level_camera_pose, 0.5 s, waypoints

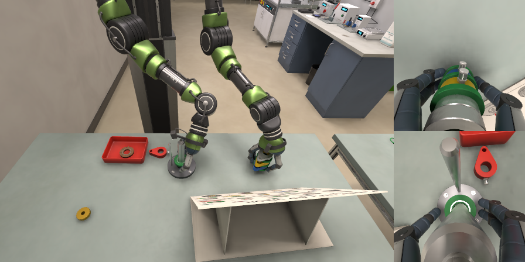R -33 583 432, -36 93 0, -3 -1 100, 70, tips 0 -44 145, 12 43 147, -12 43 147. L 280 604 436, -6 100 -5, 74 1 -68, 49, tips 0 33 145, 12 -33 146, -12 -34 146. Base. Camera 1482, 3 70 71, 100 -4 0
R492646358464593500497499600070t500500500i500500500m500500500 L570651359494600495574501432049t500500500i500500500m500500500 B500500500

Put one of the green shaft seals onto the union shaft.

R492617358464593500497499600071m500501500 L570651359494600495574501432034t500484496i500512498m500513497
